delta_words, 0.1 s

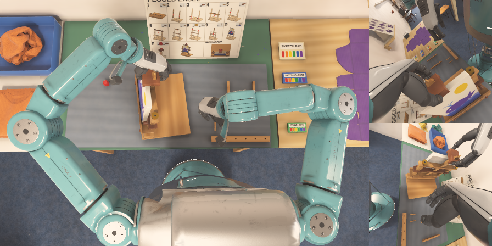R 99 774 148, 26 94 -23, -70 35 62, 32, tips 15 24 124, 24 71 125, 6 71 125. L -100 749 282, -21 98 -5, -97 -21 -12, 49, tips 16 -14 125, 23 -78 126, 7 -78 125. Base. Camera 1154, 0 98 18, 100 0 0

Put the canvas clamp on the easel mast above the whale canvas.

R right 0 open 1t500500500i500501500m500500500 L left 3 down 15 close 14t501481497i499509499m500510498 B500500500
